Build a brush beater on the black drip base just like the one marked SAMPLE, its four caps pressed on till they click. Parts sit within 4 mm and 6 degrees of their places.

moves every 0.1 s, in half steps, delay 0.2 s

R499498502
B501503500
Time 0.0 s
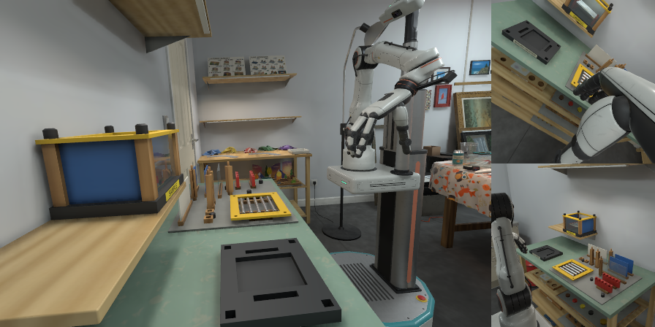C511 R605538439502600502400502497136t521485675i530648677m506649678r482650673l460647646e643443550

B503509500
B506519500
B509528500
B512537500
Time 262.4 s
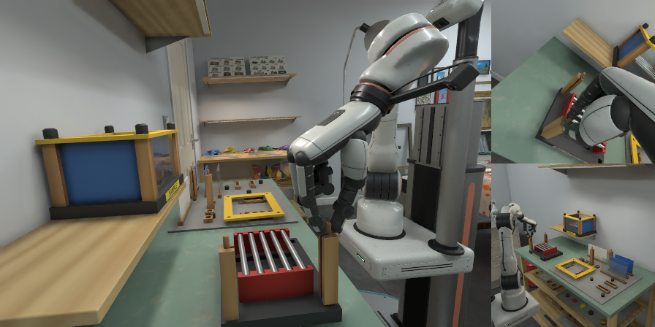C511 R529551341504600502400504497000t521553676i523578678m509564589r486561579l469560572e608482445

hold
hold
R500500504
hold
R500502502
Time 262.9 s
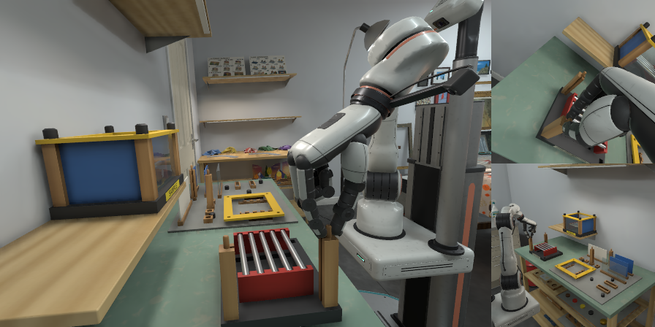C511 R529552341504600502400504497000t521553676i523578678m509564589r486561579l469559572e608482445

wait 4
Rt501509497i502491497
Rt500503499i500497499
Rt500499500i500501500
Rt500499500i500501500
Rt500498500i500502500
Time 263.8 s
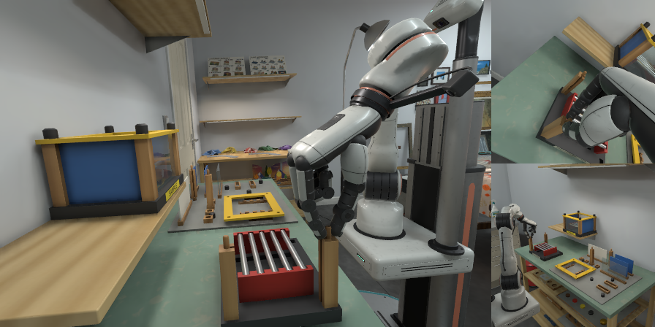C511 R529552341504600502400504497000t521552676i523580678m509564589r486561579l469559572e608482445

Rt500498500i499503500
Rt501495500i499507500m500499502r500499502l500499502
Rt500493500i498510500m500501505l500500504
Rt500496500i499507500m500499507r500497508l501497507
Rt500498500i500502500m499498511r500498506l501498504
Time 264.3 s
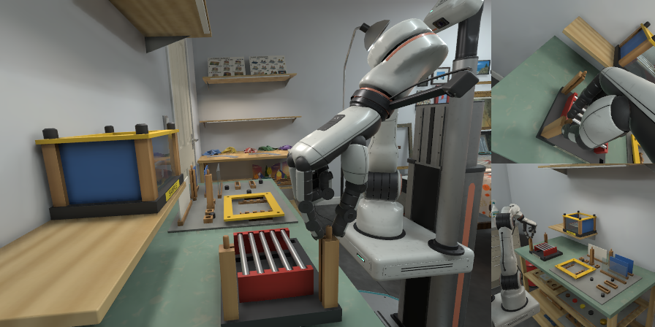C511 R529552341504600502400504497008t521546676i522586678m510564592r486560581l469559574e608482445

Rl501498507
Ri500499500m500500503r500500503
Rm500500503r500500503l501499504
Rr500500503
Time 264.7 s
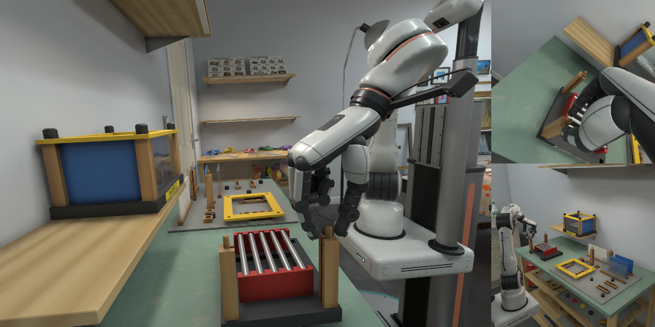C511 R529552341504600502400504497010t521544676i522589678m509562602r486558588l469556583e608482445

Rr500500503l500500501
R500496502m500500502r500500503l500500501
R500482502
R500464504r500499502
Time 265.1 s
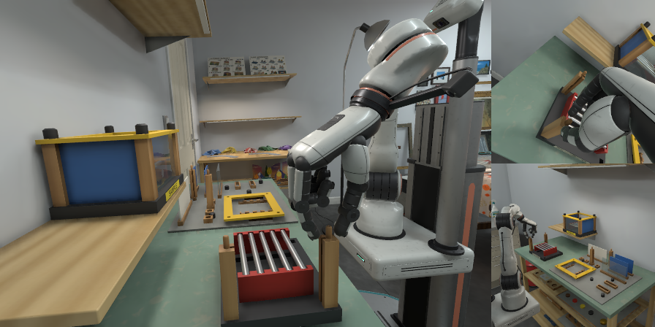C511 R529552341504600502400504497009t521544676i522589678m509562605r486558592l469556584e608482445

R493448519
R485444539
R475454562
R466470581
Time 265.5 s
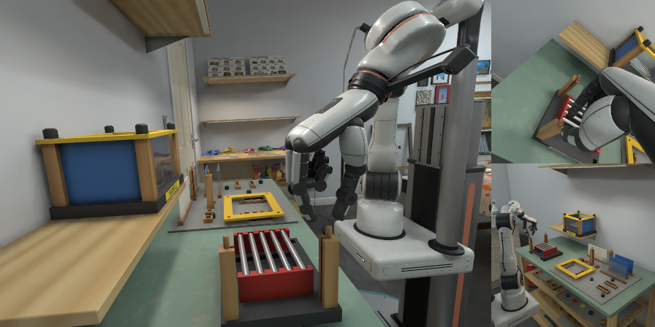C511 R528544343504600502400504497009t521544676i522589678m509562606r486557594l470555585e609482446

R465482591
R467490593500500502500
R467492593
R465492593500498502500
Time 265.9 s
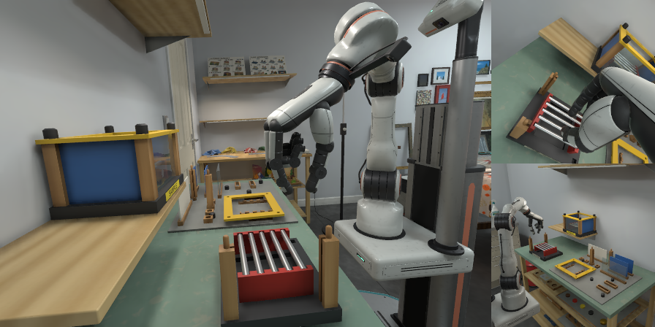C511 R520538363504600501400504497009t521544676i522589678m509562606r486557594l470555585e614480458

R465494593
R465496595500498502500
R465496595
R465494597502498502500
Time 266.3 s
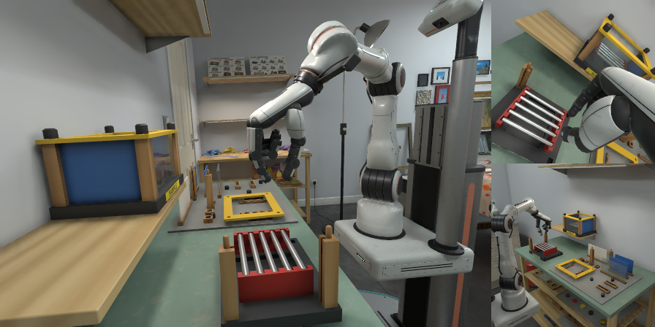C511 R512538383504600501400504495009t521544676i522589678m509562606r486557594l470555585e620480466

R463496593502496502500
R461496593
R461498593500498502500
R461496593502498502500
